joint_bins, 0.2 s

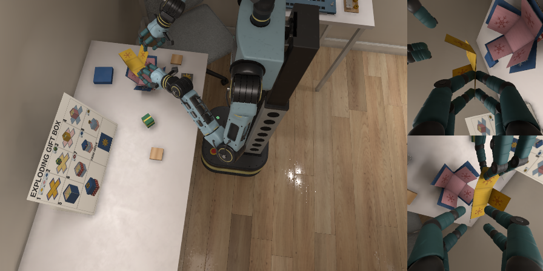R joints 79 34 -77 122 55 -85 42, 476 -28 1071, 52 20 -83, 59 63 51, 31, tips 18 -23 131, 19 23 131, -19 23 131, -19 -23 131. L joints -4 29 -27 134 7 -48 7, 483 78 1016, 82 -43 -37, -23 35 -91, 0, tips 18 6 130, 19 -6 130, -19 -6 130, -19 5 130. Torso joints 756. Base. Camera 165 760 2118, 3 -37 -93, -99 -13 2

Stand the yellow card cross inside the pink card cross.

120 149 133 138 128 150 115 74 128 128 128 128 128 128 128 128 128 128 128 128 131 136 129 124 143 137 124 0 128 128 128 128 128 128 128 128 128 128 128 128 128 128 128 128
